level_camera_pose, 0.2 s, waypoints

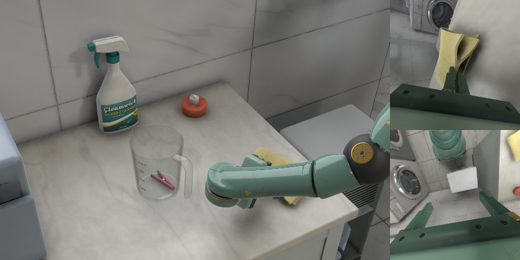R 551 545 1288, 0 100 0, -87 0 -49, 110. L 183 921 950, 53 55 64, -35 84 -42, 5. Camera 1750, 1 63 78, 100 -1 0
R638636572500600500413500451110 L546730488553555564465584458005

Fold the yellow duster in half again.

L546729488553555564465584458004
